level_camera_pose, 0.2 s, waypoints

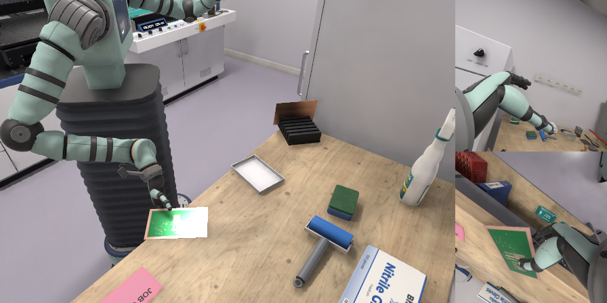R -157 635 533, 61 0 -79, 0 100 0, 30, tips 13 18 104, 18 60 105, 4 61 105. L 81 141 1119, -21 20 -96, -87 41 28, 81, tips 13 10 103, 18 -89 104, 3 -89 105. Camera 635, 0 62 79, 100 0 0
R461659383561500421500600500030t500500500i500500500m500500500 L520535530479520404413541528081t500500500i500500500m500500500

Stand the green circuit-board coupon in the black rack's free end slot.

R461659383561500421500600500020t500505500i500495500m500495500
